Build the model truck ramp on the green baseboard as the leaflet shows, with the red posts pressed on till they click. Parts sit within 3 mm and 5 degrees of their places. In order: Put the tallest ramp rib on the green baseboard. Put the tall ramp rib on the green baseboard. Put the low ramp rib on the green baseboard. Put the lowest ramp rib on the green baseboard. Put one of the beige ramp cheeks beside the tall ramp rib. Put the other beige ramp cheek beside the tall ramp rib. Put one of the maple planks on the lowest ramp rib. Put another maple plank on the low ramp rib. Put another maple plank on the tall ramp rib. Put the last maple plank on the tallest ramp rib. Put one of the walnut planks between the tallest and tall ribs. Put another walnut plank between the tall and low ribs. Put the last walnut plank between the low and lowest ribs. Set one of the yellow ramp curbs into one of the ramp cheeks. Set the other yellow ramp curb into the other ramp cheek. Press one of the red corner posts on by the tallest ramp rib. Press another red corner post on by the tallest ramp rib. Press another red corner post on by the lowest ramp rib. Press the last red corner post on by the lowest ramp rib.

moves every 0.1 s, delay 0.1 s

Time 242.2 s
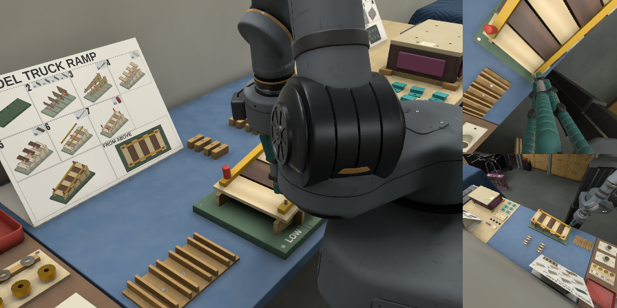C529 R525611427513598514566481573014e520485390

hold
hold
hold
R502505501
R504511502
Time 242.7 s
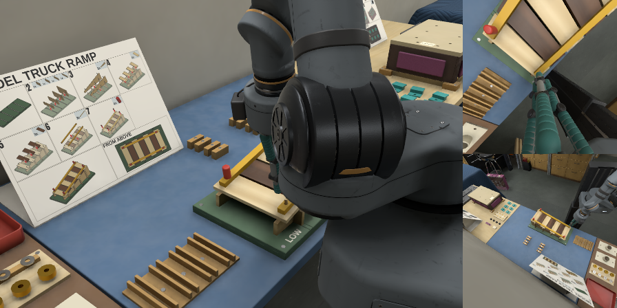C529 R525611427513598514566481573014e520485390

R503512502501500500500
R502509502
R501507501
R501507501
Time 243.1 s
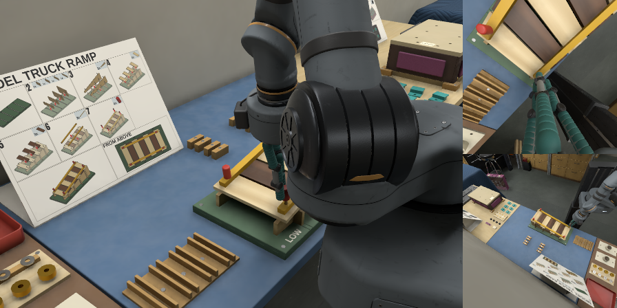C529 R526615428513598514566480573014e521489392

R501507502
R501507501
R500505500
hold
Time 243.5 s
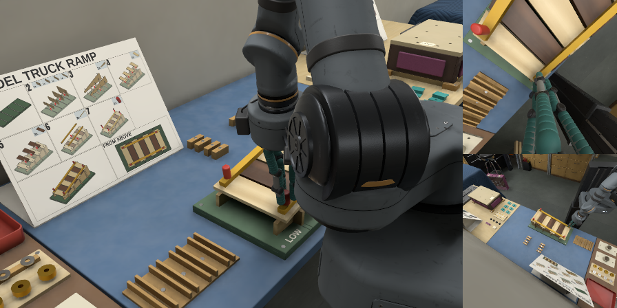C529 R527618428513598515566480572014e521491393

hold
hold
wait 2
R500500499
R500498499
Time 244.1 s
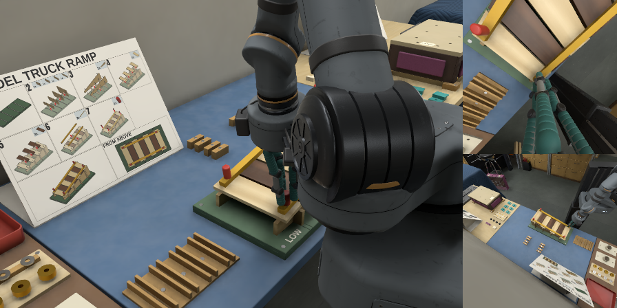C529 R527618429514598515566480572014e522491393

R499497499
R499497499
R499498498
hold
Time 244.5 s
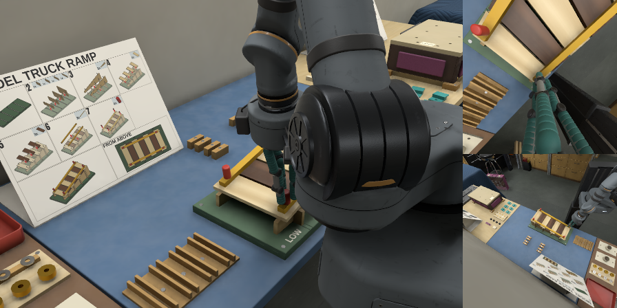C529 R527618429514598515566480572014e521491393

hold
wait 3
R499500498
R499501499
hold
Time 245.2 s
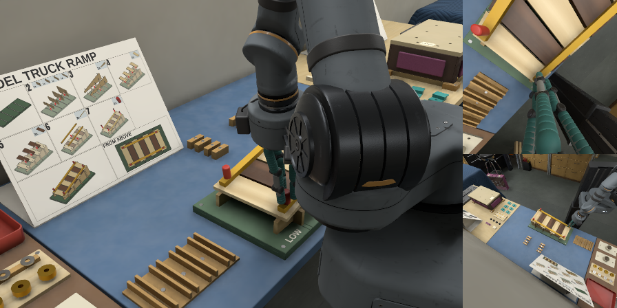C529 R527618429513598515566480572014e521491393

hold
hold
R499499499499500500526
hold
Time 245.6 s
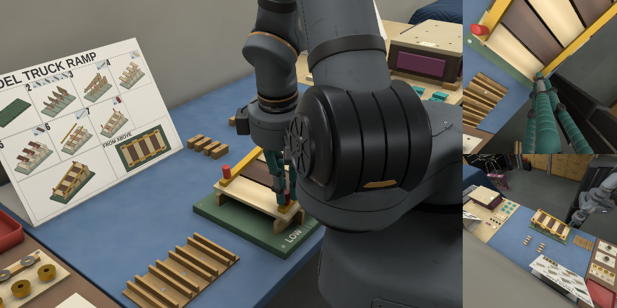C529 R527618429514598515566480572014e521491393

hold
hold
hold
hold
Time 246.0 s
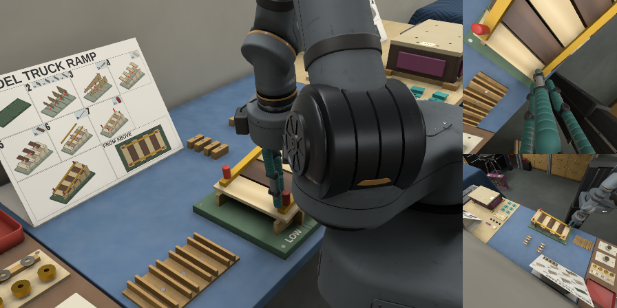C529 R527618428514598514566480573039e521491394

hold
hold
R499492497
R496477494
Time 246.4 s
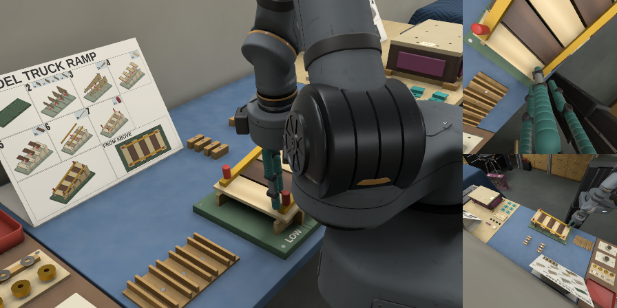C529 R527617428514598514566481572040e521490393

R491466489499500502500e497472479
R487465483495500505500e501474474
R484467480492500507500e504482472
R481470479491500507500e506489470
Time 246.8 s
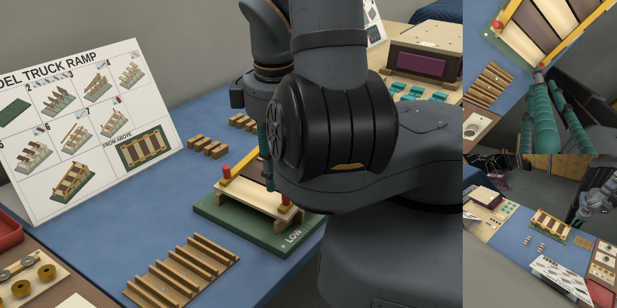C529 R522603423509599510567486573040e520481384

R482474481492500507500
R487481485494500505500
R492489492496500503500
R496496497
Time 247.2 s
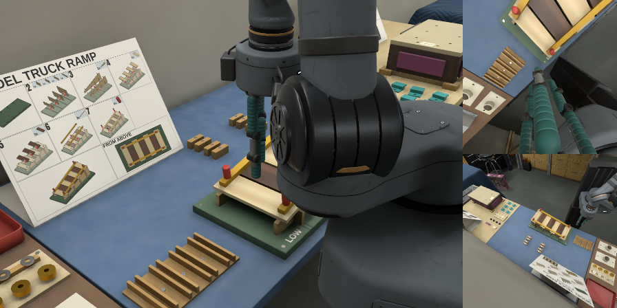C529 R516593415501600501568498574040e522477373

hold
hold
hold
hold
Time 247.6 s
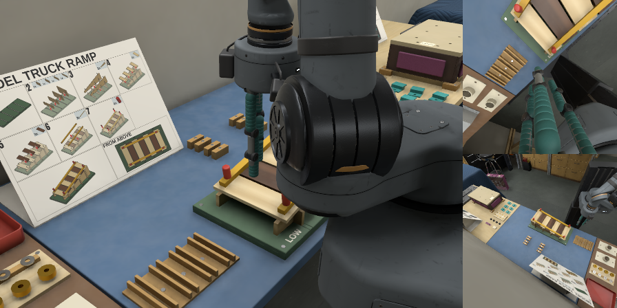C529 R515592415500600500568500574040e522476373

hold
hold
hold
hold
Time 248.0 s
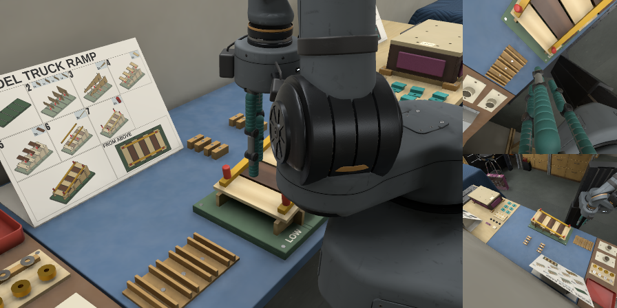C529 R515592415500600500568500574040e522476373

hold
hold
hold
hold
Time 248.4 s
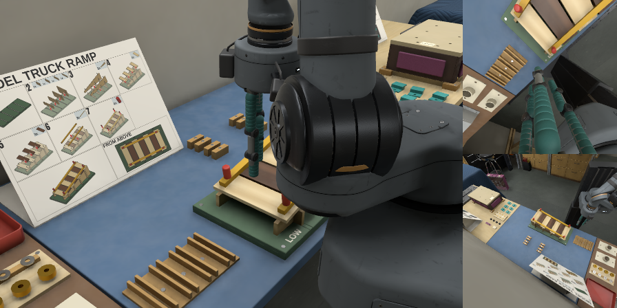C529 R515592415500600500568500574040e522476373

done
